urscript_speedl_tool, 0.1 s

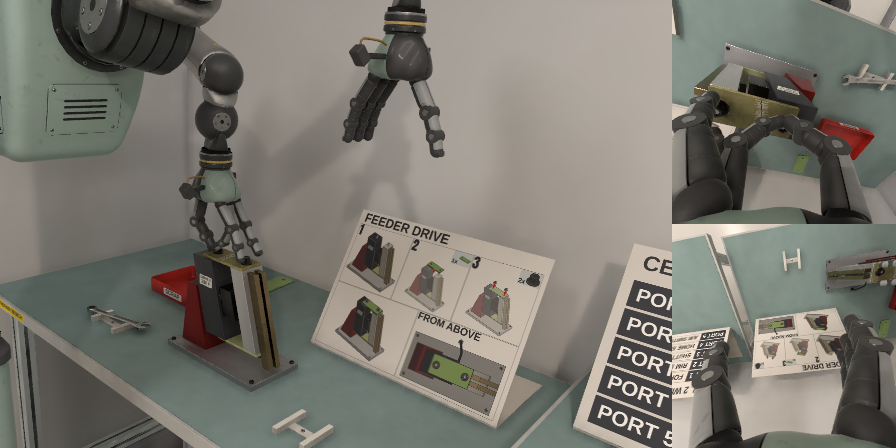R 95 126 903, 0 100 0, -71 0 70, 126, tips 0 -75 145, 23 74 147, 0 74 147, -23 74 147. L -209 372 1101, -1 100 -2, -88 0 48, 0, tips 0 7 143, 23 -78 145, 0 -4 144, -23 -84 143. Base. Camera 598, 2 28 96, 100 -6 0

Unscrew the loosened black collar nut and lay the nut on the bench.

speedl(in_tool([-0.006, 0.000, 0.002, 0.00, 0.00, 0.00]), a=5) # right
rq_move(0) # right
set_thumb([0.000, 0.000, 0.000]) # right
set_index([0.000, 0.000, 0.000]) # right
set_middle([0.000, 0.000, 0.000]) # right
set_ring([0.000, 0.000, 0.000]) # right
speedl(in_tool([-0.002, -0.003, 0.003, 0.00, 0.00, 0.00]), a=5) # left
rq_move(255) # left
set_thumb([0.000, 0.057, 0.010]) # left
set_index([0.000, -0.081, -0.050]) # left
set_middle([0.000, -0.075, 0.018]) # left
set_ring([0.000, -0.046, -0.029]) # left
set_base([0.000, 0.000, 0.00])
